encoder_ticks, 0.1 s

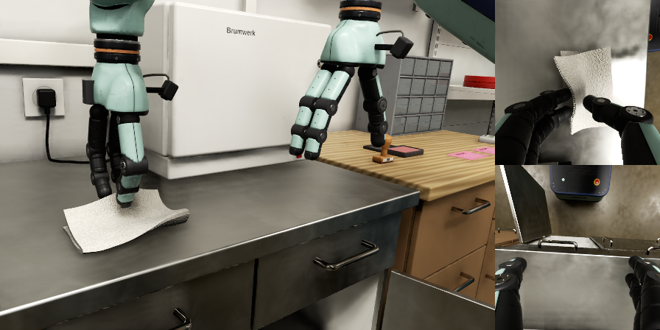R joints -33 37 -4 79 -41 89 -81, 584 5 135, 0 0 -100, 0 100 0, 152, tips 0 -92 177, 15 90 178, -15 90 178. L joints -9 50 -24 52 -30 94 -37, 741 308 58, 0 0 -100, -100 5 0, 16, tips 0 20 177, 15 -19 178, -15 -19 178. Torso joints 386. Camera 185 538 247, 74 -63 -24, -63 -77 6
1670,2472,1998,2946,1578,3058,1126,152,0,-92,177,15,90,178,-15,90,178,1944,2622,1775,2636,1706,3113,1631,16,0,20,177,15,-19,178,-15,-19,178,386

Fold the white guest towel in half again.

1670,2472,1998,2946,1578,3057,1126,152,0,-92,177,15,90,178,-15,90,178,1936,2615,1761,2637,1711,3124,1685,35,0,31,177,15,-29,178,-15,-29,178,386
